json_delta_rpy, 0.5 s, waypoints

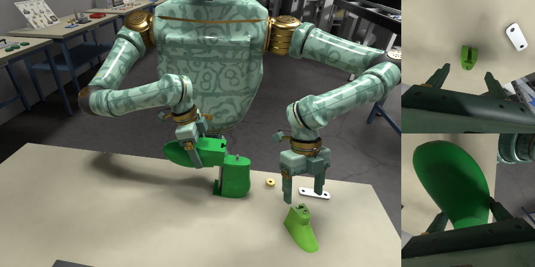R 377 21 141, 1 32 -95, -100 2 -1, 85. L 467 299 119, 27 14 -95, -44 90 1, 81. Base. Camera 913 100 597, -81 -12 -58, -15 99 0

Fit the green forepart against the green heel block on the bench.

{"right": {"position": {"x": -0.3, "y": 0.7, "z": -57.2}, "rotation": {"roll": -1.1, "pitch": 0.3, "yaw": -0.1}, "grip": 0.68}, "left": {"position": {"x": -0.2, "y": -0.2, "z": 0.1}}}
